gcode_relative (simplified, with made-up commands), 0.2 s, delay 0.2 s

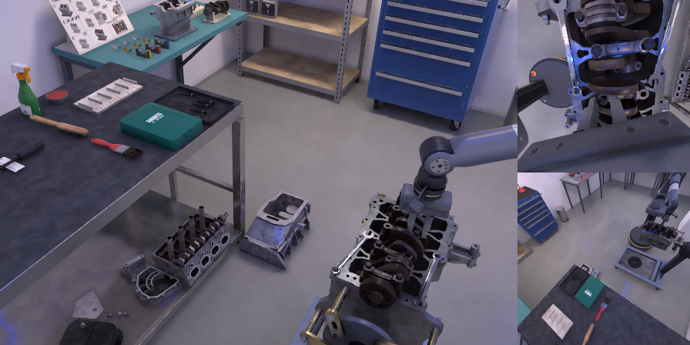R 554 182 1014, 0 -1 -100, 99 17 0, 23. Base. Camera 490 1181 1864, 36 -72 -60, -89 -46 2

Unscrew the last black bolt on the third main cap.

G91 G1 X0.3 Y0.4 Z12.0 A-0.1 B0.1 C-2.2 S6.9
